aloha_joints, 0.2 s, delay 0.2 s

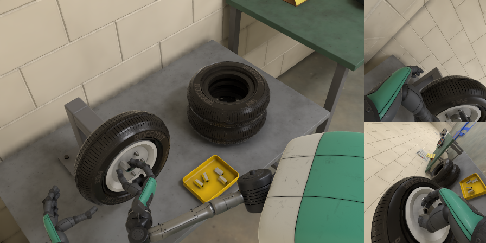R joints 53 -2 -73 71 137 112 6, 586 -22 305, 99 -15 1, -15 -98 -10, 29, tips 15 25 124, 23 69 126, 6 69 125, -10 40 66, -21 39 60. L joints 29 13 -3 73 96 -43 10, 646 126 275, 19 -98 -1, -98 -19 1, 96, tips 15 21 118, 21 -115 119, 4 -115 120, -13 -116 117, -28 -113 96. Torso joints 269. Base. Camera 25 358 1208, 45 -50 -74, -77 -64 -4
[0.502, 0.227, -0.053, 1.275, 1.671, -0.758, 0.169, 1.00, 0.015, 0.021, 0.118, 0.021, -0.115, 0.119, 0.004, -0.115, 0.120, -0.013, -0.116, 0.117, -0.028, -0.113, 0.096, 0.924, -0.041, -1.270, 1.235, 2.393, 1.949, 0.101, 0.30, 0.015, 0.025, 0.124, 0.023, 0.069, 0.126, 0.006, 0.069, 0.125, -0.010, 0.040, 0.066, -0.021, 0.039, 0.060, 0.269, 0.000, 0.000, 0.000]

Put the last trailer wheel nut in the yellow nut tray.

[0.502, 0.227, -0.053, 1.275, 1.670, -0.758, 0.169, 1.00, 0.015, 0.020, 0.118, 0.021, -0.114, 0.119, 0.004, -0.115, 0.120, -0.013, -0.115, 0.117, -0.028, -0.112, 0.097, 0.752, -0.023, -0.914, 1.570, 2.648, 1.742, 0.631, 0.23, 0.015, 0.030, 0.124, 0.023, 0.063, 0.126, 0.006, 0.064, 0.125, -0.010, 0.040, 0.066, -0.021, 0.039, 0.060, 0.269, 0.000, 0.000, 0.000]
